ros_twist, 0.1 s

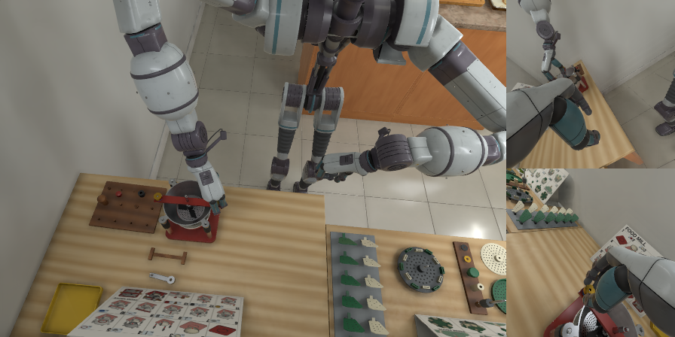R 523 -348 191, 0 1 -100, 90 44 0, 17, tips 21 39 153, 35 76 155, 9 75 154. L 414 24 226, -2 -2 -100, 2 100 -2, 23, tips 21 -28 153, 22 -88 154, 9 -54 93. Base. Camera 916 -216 1113, -50 -2 -87, -9 100 3

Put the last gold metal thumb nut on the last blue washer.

right_twist: {linear: {x: -0.004, y: 0.002, z: -0.001}, angular: {x: 0.03, y: 0.04, z: 0.48}}
right_gripper: {position: 0.018}
right_thumb: {thumb_x: 0.000, thumb_y: 0.000, thumb_z: 0.000}
right_index: {index_x: 0.000, index_y: 0.010, index_z: 0.000}
right_middle: {middle_x: 0.000, middle_y: 0.010, middle_z: 0.000}
left_twist: {linear: {x: 0.000, y: 0.000, z: 0.000}, angular: {x: 0.00, y: 0.00, z: 0.00}}
left_gripper: {position: 0.023}
left_thumb: {thumb_x: 0.000, thumb_y: 0.000, thumb_z: 0.000}
left_index: {index_x: 0.000, index_y: 0.000, index_z: 0.000}
left_middle: {middle_x: 0.000, middle_y: 0.000, middle_z: 0.000}
cmd_vel: {linear: {x: 0.000, y: 0.000}, angular: {z: 0.00}}
